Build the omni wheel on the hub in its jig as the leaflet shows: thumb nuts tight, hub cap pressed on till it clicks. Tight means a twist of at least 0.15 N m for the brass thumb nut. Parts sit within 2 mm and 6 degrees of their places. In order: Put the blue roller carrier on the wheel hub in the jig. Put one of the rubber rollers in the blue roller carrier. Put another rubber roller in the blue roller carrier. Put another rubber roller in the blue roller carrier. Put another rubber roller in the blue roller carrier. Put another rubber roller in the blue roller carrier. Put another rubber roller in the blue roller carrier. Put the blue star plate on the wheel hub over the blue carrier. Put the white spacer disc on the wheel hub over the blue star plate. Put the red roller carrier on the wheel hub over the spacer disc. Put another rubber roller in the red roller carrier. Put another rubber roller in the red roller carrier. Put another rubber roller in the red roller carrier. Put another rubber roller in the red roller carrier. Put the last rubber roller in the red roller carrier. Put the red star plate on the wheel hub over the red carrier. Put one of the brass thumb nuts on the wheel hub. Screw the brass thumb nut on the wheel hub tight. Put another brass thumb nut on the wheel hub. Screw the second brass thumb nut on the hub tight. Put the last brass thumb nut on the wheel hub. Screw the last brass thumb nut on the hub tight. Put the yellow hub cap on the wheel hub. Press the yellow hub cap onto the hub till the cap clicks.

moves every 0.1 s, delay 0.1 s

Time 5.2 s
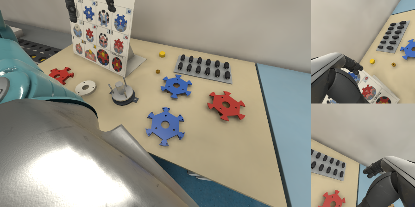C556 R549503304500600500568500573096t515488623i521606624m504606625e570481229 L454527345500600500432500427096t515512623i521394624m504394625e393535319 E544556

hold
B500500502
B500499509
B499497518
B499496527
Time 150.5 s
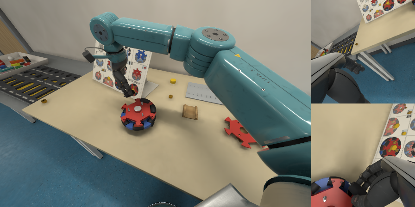C544 R469572338543581461456557569020t515529624i524564625m506563625e528525319 L379554231500600500523500403096t515513623i524399626m506394625e382566169 E477544

R506511495
hold
R500500500
hold
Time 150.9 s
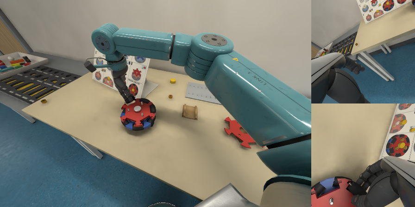C544 R469577336543581461456557569020t515529624i524564625m506563625e530528321 L379554231500600500523500403096t515513623i524399626m506394625e382566169 E477544

hold
R500500500
R500501500500500499500
R500503500501498498500t499505499i500498500m500498500
R499504500501497498500
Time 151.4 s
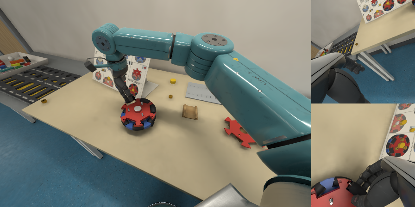C544 R470576336543581461456557569020t515529624i524564625m506563625e530528321 L379554231500600500523500403096t515513623i524399626m506394625e382566169 E477544

R499505500501498499500
R500504500
R500502500
R499501500499500502500
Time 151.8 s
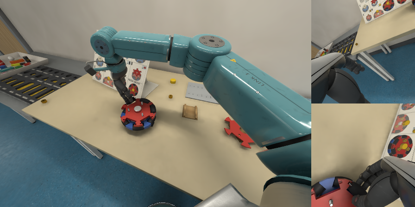C544 R469578336546581463455557569020t514529624i524564625m506564626e529529320 L379554231500600500523500403096t515513623i524399626m506394625e382566169 E477544

R500502501495500507500
R502503502493500509500
R502505501495500506500t501505499m500496499e512504504
R501505500
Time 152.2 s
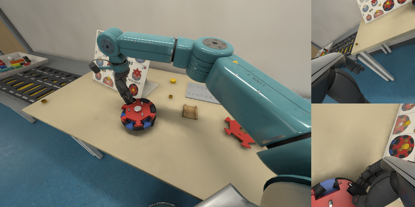C544 R469579336539582458451557566020t514529624i524564625m506564626e533531322 L379554231500600500523500403096t515513623i524399626m506394625e382566169 E477544

hold
hold
hold
Rt500503499m500498499
Rt500501500i500499500m500499500
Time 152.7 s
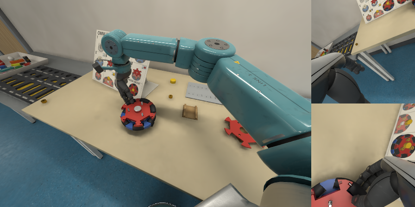C544 R470580336538582457450557565020t515529624i524564625m507563626e534531322 L379554231500600500523500403096t515513623i524399626m506394625e382566169 E477544

R499499501t500499500i500501500m500501500
R499498501t500499500i500502500m500502500
R498495503t500498500i500503500m500503500
R496491504t500497500i500503500m500503500
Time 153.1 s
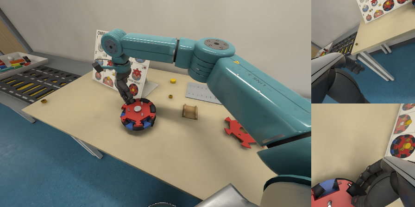C544 R469580336538582457450557565022t515528625i524565625m507565626e534531322 L379554231500600500523500403096t515513623i524399626m506394625e382566169 E477544

R493486507t500496500i500504500m500506500
R494483508m500504499
R506481510501499501500
R522482510502497502500
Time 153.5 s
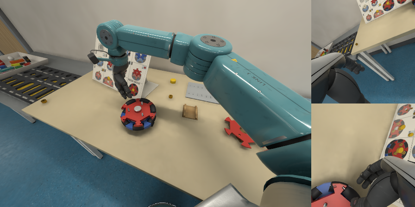C544 R467575339538582457450557565030t514524625i524569625m507570626e530528321 L379554231500600500523500403096t515513623i524399626m506394625e382566169 E477544

R543488508503496503500
R558496505503494503500e567497511
R566501504503493504500e575500506
R567504504504492505500
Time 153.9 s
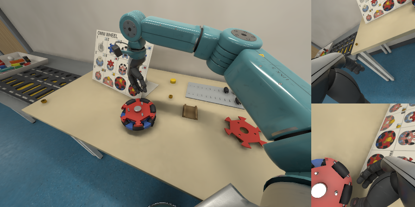C544 R486570343537585463443552563031t514524624i524569625m507570625e547526324 L379554231500600500523500403096t515513623i524399626m506394625e382566169 E477544

R567505503504492505500
R568506503504492505500
R568506504504491505500
R568506503504490506500
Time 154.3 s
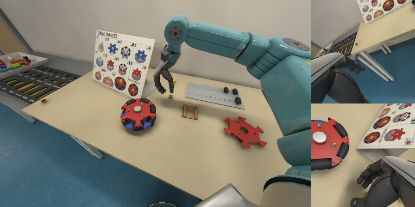C544 R514572345534590474432543559031t514524624i524569625m507570625e578530322 L379554231500600500523500403096t515513623i524399626m506394625e382566169 E477544

R567506503503490506500e560510466
R567505504503491506500
R567505504503491506500
R568506503503491506500
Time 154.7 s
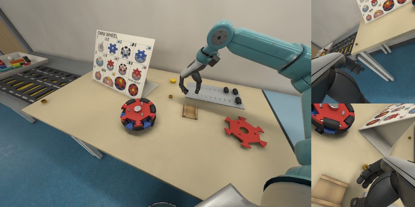C544 R542575347528594483421533551031t514524624i524569625m507570625e604535308 L379554231500600500523500403096t515513623i524399626m506394625e382566169 E477544

R568506503503491506500
R567506504503491506500
R567506505503492506500
R567506505502492505500
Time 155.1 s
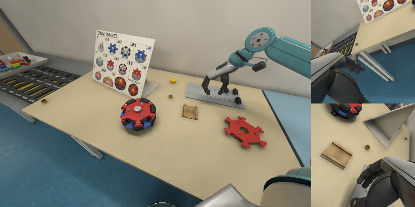C544 R566577348521597489413524543031t514524624i524569625m507570625e620540291 L379554231500600500523500403096t515513623i524399626m506394625e382566169 E477544

R564506504502493505500
R559505503502494504500
R550504503501495503500
R538503503
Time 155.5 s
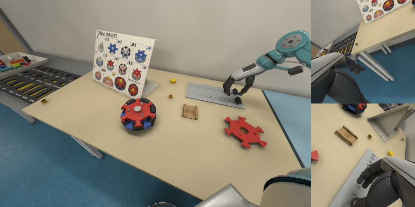C544 R595580350513599495407514534031t514523624i524569625m507570625e625541280 L379554231500600500523500403096t515513623i524399626m506394625e382566169 E477544

R521502502500498500500
R507501500
hold
hold
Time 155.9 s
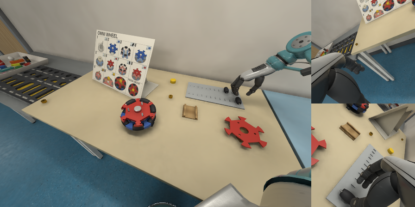C544 R603580351512599495406513531031t514523624i524569625m507570625e625541280 L379554231500600500523500403096t515513623i524399626m506394625e382566169 E477544

hold
R501510500
R502519500501500500500
R503522500
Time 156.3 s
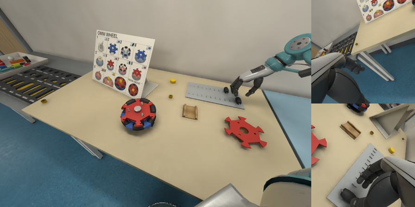C544 R603583351513599495406514531031t514523624i524569625m507570625e626541280 L379554231500600500523500403096t515513623i524399626m506394625e382566169 E477544

R503519500
R502516499
R502512499
R501507500
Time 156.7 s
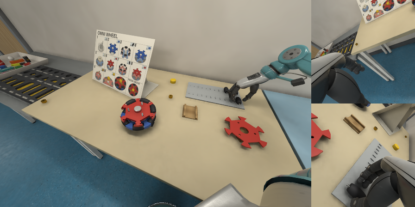C544 R604590351513599496406514532031t514523624i524569625m507570625e626541279 L379554231500600500523500403096t515513623i524399626m506394625e382566169 E477544

hold
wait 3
Rt501503500i499498500m500498500
Rt501506500i499495500m500495500
Ri500495500m500495500
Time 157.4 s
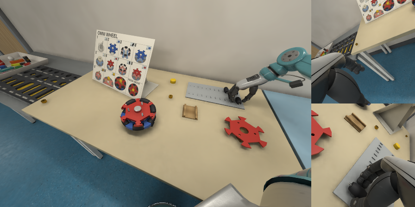C544 R604592351513599496406514532031t515524624i524569625m507570625e626541279 L379554231500600500523500403096t515513623i524399626m506394625e382566169 E477544

Rt500505500i500495500m500495500
Rt499500500i500495500m500494500
Rt500502499i500499499m500499499
Rt501505499i500499499m500499499
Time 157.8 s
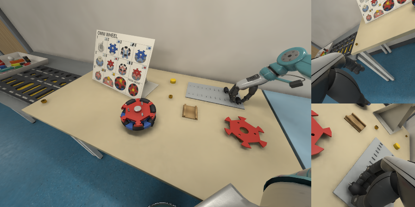C544 R604592351513599496406513532021t515528625i524564626m507564626e626541279 L379554231500600500523500403096t515513623i524399626m506394625e382566169 E477544

R499491500m500501499
R496480500t501506499i500497500m500498500
R486471499500499499500
R475469497499498497500i499496499
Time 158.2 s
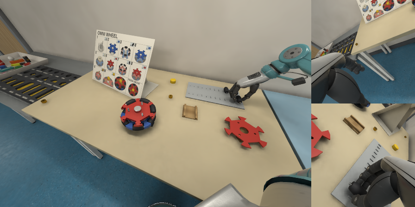C544 R603588351513599496406513532020t515530624i524565625m507565625e626541279 L379554231500600500523500403096t515513623i524399626m506394625e382566169 E477544

R462475493499497496500m499497499
R452485490500497496500
R448493489500496495500
R447495489499496495500
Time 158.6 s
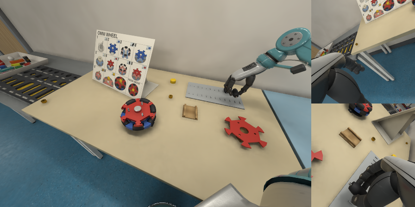C544 R589578348518598496406518528019t515529624i524564625m506564626e625540281 L379554231500600500523500403096t515513623i524399626m506394625e382566169 E477544

R447495489499496495500
R447495488500496495500
R447495488500495495500e485495527
R447494488500495495500e480492531
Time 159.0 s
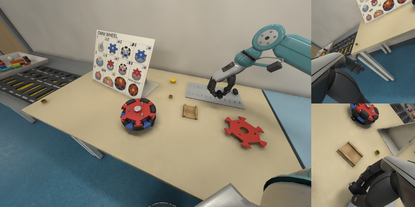C544 R567576344526596497406526523019t515529624i524564625m506564625e621540289 L379554231500600500523500403096t515513623i524399626m506394625e382566169 E477544

R447494488500495494500e475490533
R447495488500495494500e471490534
R446495488500495494500
R447495488500495494500
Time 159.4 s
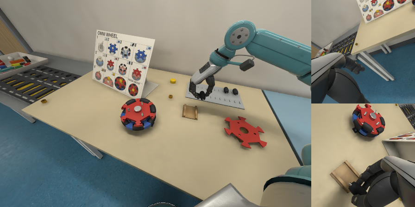C544 R546573339535594499408535516019t515529624i524564625m506564625e611536302 L379554231500600500523500403096t515513623i524399626m506394625e382566169 E477544

R447495488501495494500
R447495488501495494500
R447495488501495494500e448485526
R447495488501495494500e447483521
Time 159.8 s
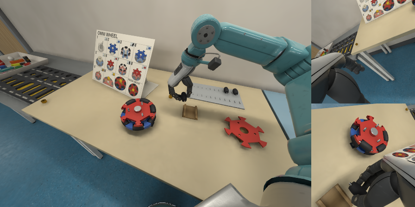C544 R524571334544590503410543510019t515529624i524564625m506564625e592532316 L379554231500600500523500403096t515513623i524399626m506394625e382566169 E477544

R447495488501495495500
R447496488501495495500
R447497488502495495500
R447499488502495495500
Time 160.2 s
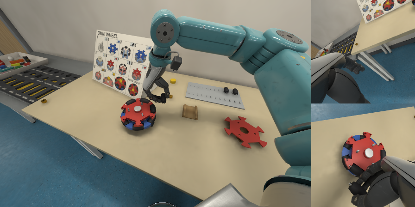C544 R502569329551586508414551504019t515529624i524564625m506564625e568526324 L379554231500600500523500403096t515513623i524399626m506394625e382566169 E477544

R447500488502495495500
R447501488501496495500t499505499e439492492
R447501487502496495500
R448501487502496496500
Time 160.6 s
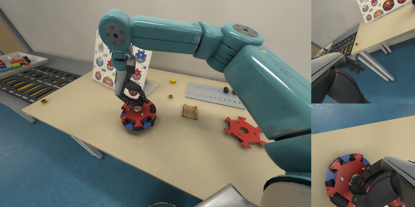C544 R480569324557581513418558500019t515529624i524564625m506564625e543523323 L379554231500600500523500403096t515513623i524399626m506394625e382566169 E477544

R456506490502497497500
R466513493501497498500
R486518498501498499500
R503519502
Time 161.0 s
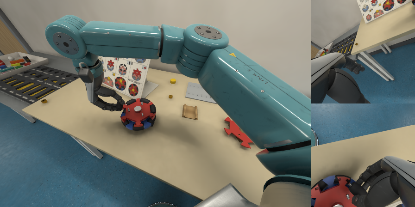C544 R462571319561577517422562497019t514529624i524564625m506564625e522524316 L379555231500600500523500403096t515513623i524399626m506394625e382566169 E477544

R509513503
R506506502
hold
hold
